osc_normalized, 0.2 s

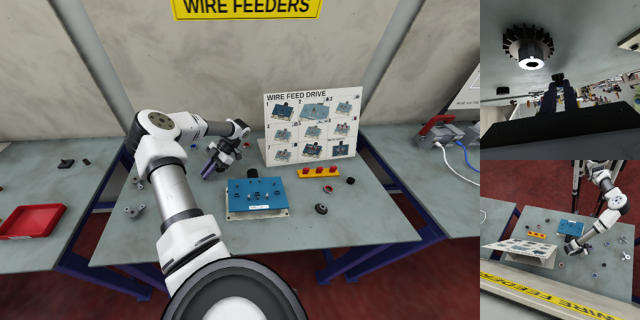R 713 105 37, -42 66 -63, -84 -54 -1, 14. Base. Head -4 47. Camera 250 -5 599, 68 -5 -73, -7 -100 0

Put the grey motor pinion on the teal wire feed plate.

[0.000, 0.000, -0.016, 0.000, 0.000, 0.000, 0.99, 0.000, 0.000, 0.000, 0.000, 0.000]
